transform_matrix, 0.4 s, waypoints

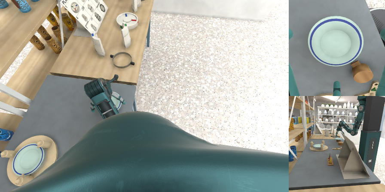R 441 138 101, -1 0 -100, -100 -9 1, 148, tips 0 -96 145, 83 48 146, -83 48 145. Base. Camera 92 -11 775, 44 -8 -89, -17 -99 0
matrix: 0.094 -0.996 -0.007 0.441 -0.996 -0.094 0.000 0.138 -0.001 0.007 -1.000 0.101; gripper: 0.148; thumb: 0.000 -0.096 0.145; index: 0.083 0.048 0.146; middle: -0.083 0.048 0.145
base: 0.000 0.000 0.000

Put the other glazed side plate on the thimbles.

matrix: 0.093 -0.996 0.001 0.443 -0.996 -0.093 0.000 0.141 0.000 -0.001 -1.000 0.055; index: 0.083 0.048 0.145; middle: -0.083 0.048 0.146
